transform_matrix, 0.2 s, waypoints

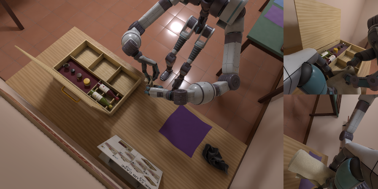R 745 4 1080, 54 63 -57, -76 65 0, 3, tips 22 48 152, 29 71 154, 5 73 154. L 779 43 1049, -43 -51 -75, -76 65 0, 23, tips 22 -37 153, 30 -80 154, 6 -80 154. Base. Camera 1326 247 2197, -36 -18 -91, -60 80 8
right matrix: -0.369 -0.760 0.535 0.745 -0.431 0.650 0.625 0.004 -0.823 0.000 -0.568 1.080; gripper: 0.003; thumb: 0.022 0.048 0.152; index: 0.029 0.071 0.154; middle: 0.005 0.073 0.154
left matrix: -0.483 -0.760 -0.435 0.779 -0.568 0.650 -0.505 0.043 0.667 0.003 -0.745 1.049; gripper: 0.023; thumb: 0.022 -0.037 0.153; index: 0.030 -0.080 0.154; middle: 0.006 -0.080 0.154
base: 0.000 0.000 0.000

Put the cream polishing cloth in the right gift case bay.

right matrix: -0.369 -0.758 0.537 0.745 -0.431 0.652 0.624 0.004 -0.824 -0.001 -0.567 1.080; gripper: 0.000; thumb: 0.022 0.054 0.150; index: 0.029 0.065 0.152; middle: 0.006 0.071 0.153
left matrix: -0.483 -0.760 -0.435 0.779 -0.568 0.650 -0.506 0.043 0.667 0.003 -0.745 1.049; gripper: 0.016; thumb: 0.022 -0.041 0.153; index: 0.030 -0.076 0.154; middle: 0.006 -0.076 0.154
